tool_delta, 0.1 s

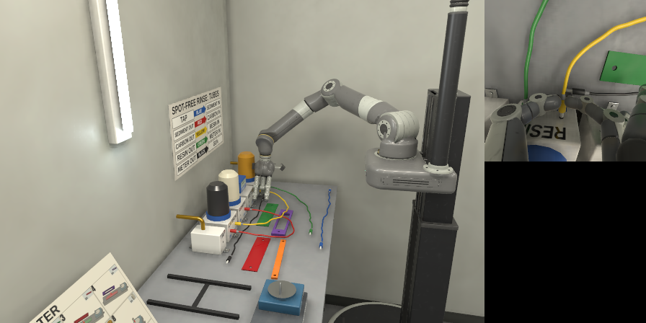R 87 734 1798, -5 100 2, -20 1 -98, 4, tips 0 -19 157, 30 126 155, 0 9 160, -30 115 165. Base. Camera 1570, -1 30 95, 100 3 0

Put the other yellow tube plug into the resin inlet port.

R495500499500500500496t500516491i500500500m500474481r500504496 B500500500
